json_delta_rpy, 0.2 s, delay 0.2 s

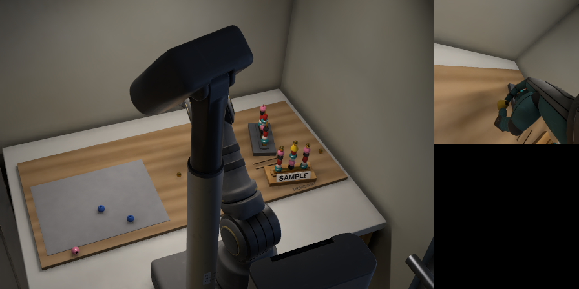R 553 -142 89, 1 0 -100, 52 -85 0, 7, tips 15 25 91, 16 50 92, 6 38 54. Base. Camera -589 386 1160, 68 -31 -67, -38 -92 5

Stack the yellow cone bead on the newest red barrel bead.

{"arm": {"position": {"x": -2.1, "y": -36.6, "z": 23.3}, "rotation": {"roll": 0.0, "pitch": 0.0, "yaw": -6.3}, "grip": 0.00}}
